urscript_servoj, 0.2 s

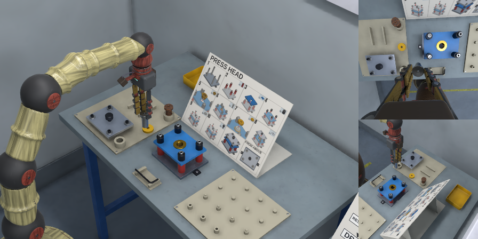R joints 0 7 18 78 1 77 12, 605 5 195, -1 1 -100, -21 -98 -1, 34. Torso joints 49. Base. Camera -514 -1050 1470, 59 47 -65, 62 -79 -1
servoj([-0.0022, 0.1214, 0.3192, 1.3588, 0.0090, 1.3467, 0.2114])
rq_move(189)
set_torso([0.049])
set_base([0.000, 0.000, 0.0000])

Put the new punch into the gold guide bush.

servoj([0.0751, 0.1721, 0.3059, 1.3063, -0.0004, 1.3583, 0.1363])
rq_move(206)
set_base([0.000, 0.000, -0.0001])
